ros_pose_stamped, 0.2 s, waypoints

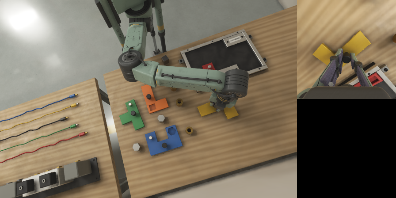R 775 130 35, 0 0 -100, -75 -66 0, 20. Base. Camera 875 -111 769, -33 -3 -94, 38 91 -16
pose: {position: {x: 0.7748, y: 0.1299, z: 0.0351}, orientation: {x: -0.910, y: 0.414, z: 0.002, w: 0.000}}
gripper: {position: 0.0204}
base: {forward: 0.0000, left: 0.0000, turn_left: 0.000}

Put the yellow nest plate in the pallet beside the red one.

pose: {position: {x: 0.7757, y: 0.1303, z: 0.0466}, orientation: {x: -0.910, y: 0.414, z: 0.001, w: 0.001}}
gripper: {position: 0.0001}
